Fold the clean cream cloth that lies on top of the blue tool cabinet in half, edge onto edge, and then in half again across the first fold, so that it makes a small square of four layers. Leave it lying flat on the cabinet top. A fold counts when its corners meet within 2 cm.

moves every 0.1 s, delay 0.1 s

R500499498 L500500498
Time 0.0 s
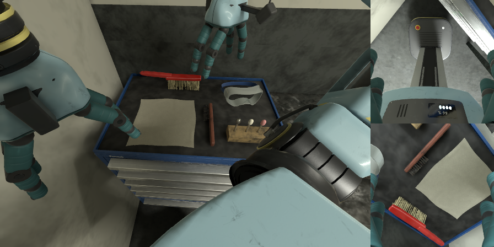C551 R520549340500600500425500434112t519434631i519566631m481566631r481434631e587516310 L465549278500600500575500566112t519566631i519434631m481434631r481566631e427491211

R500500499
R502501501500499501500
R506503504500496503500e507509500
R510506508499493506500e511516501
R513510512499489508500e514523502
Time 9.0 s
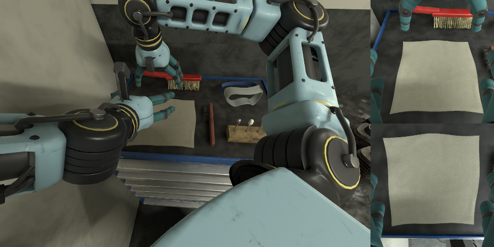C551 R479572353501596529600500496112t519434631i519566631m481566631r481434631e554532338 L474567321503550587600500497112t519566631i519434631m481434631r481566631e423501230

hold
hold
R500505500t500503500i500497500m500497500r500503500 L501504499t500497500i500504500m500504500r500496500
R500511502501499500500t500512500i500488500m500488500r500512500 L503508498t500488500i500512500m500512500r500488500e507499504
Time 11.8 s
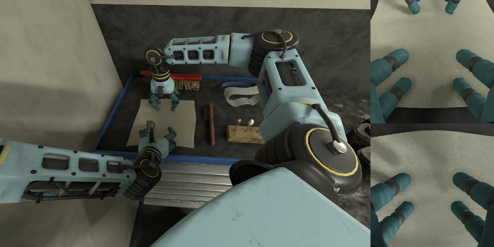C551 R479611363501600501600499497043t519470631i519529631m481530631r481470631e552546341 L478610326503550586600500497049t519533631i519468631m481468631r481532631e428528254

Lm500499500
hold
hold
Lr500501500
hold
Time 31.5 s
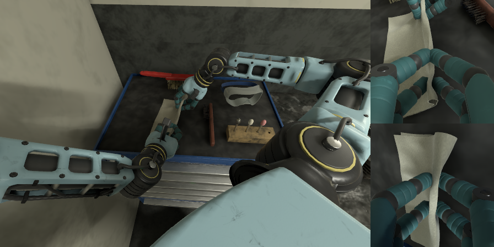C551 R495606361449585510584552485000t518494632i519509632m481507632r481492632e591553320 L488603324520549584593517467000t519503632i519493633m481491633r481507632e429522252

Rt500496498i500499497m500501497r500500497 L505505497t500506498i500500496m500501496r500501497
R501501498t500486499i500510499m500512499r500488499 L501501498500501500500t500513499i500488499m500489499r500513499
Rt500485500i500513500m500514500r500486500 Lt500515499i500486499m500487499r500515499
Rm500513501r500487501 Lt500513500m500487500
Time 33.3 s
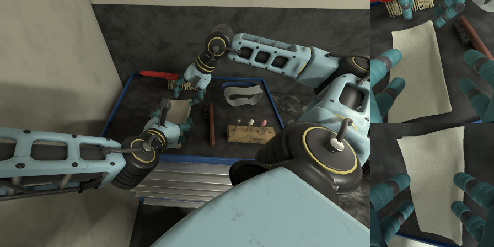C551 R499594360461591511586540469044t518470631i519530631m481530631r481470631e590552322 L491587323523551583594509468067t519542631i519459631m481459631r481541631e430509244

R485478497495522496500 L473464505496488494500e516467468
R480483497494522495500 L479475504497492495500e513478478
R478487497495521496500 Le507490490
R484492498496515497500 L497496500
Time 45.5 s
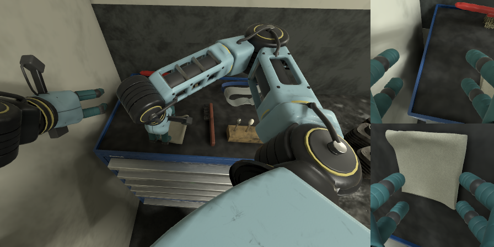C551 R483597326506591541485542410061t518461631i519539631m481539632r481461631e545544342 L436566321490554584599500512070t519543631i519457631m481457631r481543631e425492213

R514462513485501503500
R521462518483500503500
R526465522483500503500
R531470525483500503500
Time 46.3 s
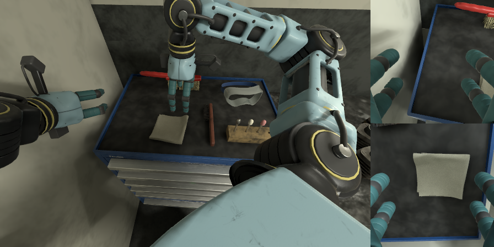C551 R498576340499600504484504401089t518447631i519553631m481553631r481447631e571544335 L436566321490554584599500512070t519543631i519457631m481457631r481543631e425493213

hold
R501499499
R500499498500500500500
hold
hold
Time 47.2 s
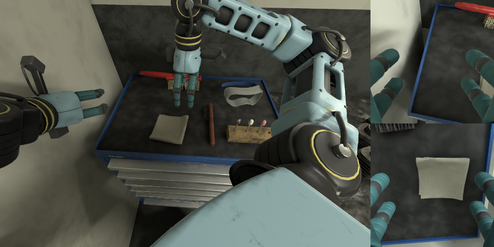C551 R501575341499600500484500401089t518447631i519553631m481553631r481447631e573545334 L436566321490554584599500512070t519543631i519457631m481457631r481543631e425493213

hold
hold
hold
hold
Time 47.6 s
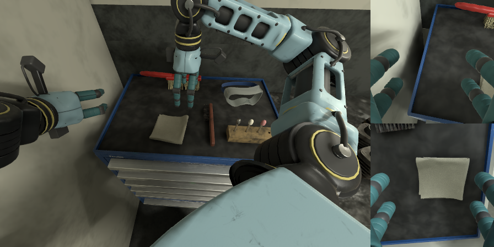C551 R501575341499600500484500401089t518447631i519553631m481553631r481447631e573545334 L436566321490554584599500512070t519543631i519457631m481457631r481543631e425493213

done
